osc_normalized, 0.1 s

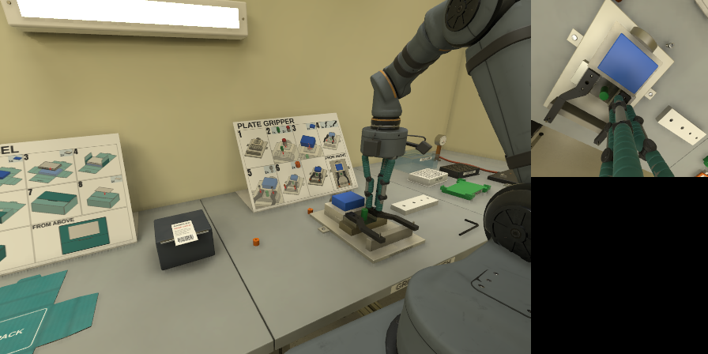R 436 -252 919, 0 0 -100, 99 -13 0, 16. Base. Camera -20 238 1222, 88 -34 -34, -38 -93 -4

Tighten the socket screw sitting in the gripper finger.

[0.002, 0.000, -0.006, 0.001, 0.001, 0.327, 0.76, 0.000, 0.000, 0.000]
